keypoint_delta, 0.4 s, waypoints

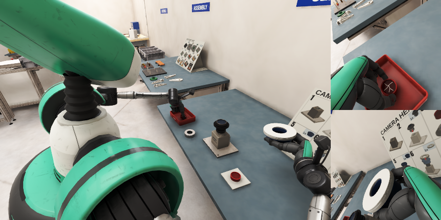R 344 409 484, -41 18 90, 91 8 40, 68, tips 17 13 125, 25 89 126, 4 103 125, -12 103 122, -28 101 104. L 62 573 948, 26 97 1, 10 -2 -100, 21, tips 15 -21 124, 15 -69 125, 6 -45 62, -10 -43 56, -22 -42 51. Base. Camera 596, -4 49 87, 100 8 0

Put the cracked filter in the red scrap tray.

R500500500514500506487498494t504530494i498476499m500500500r500500500l500502500 L502479499499499494499499503t500503500i500497500m500500500r500501500l500500500 B500500500
